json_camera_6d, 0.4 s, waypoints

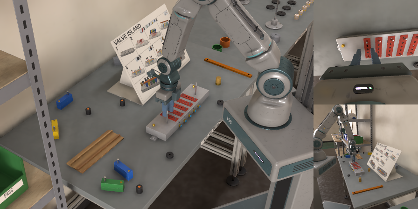R 44 27 1726, 0 79 62, 56 -51 65, 29. Base. Camera 1148, 0 -79 -62
{"arm": {"position": [0.044, 0.027, 1.726], "rotation": [-0.830, -0.346, 0.438, 0.558, -0.509, 0.655], "gripper": 0.029}, "base": [0.000, 0.000, 0.000]}

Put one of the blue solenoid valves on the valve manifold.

{"arm": {"position": [-0.072, 0.061, 1.635], "rotation": [-0.783, -0.385, 0.489, 0.622, -0.481, 0.618], "gripper": 0.042}, "base": [0.000, 0.000, 0.000]}
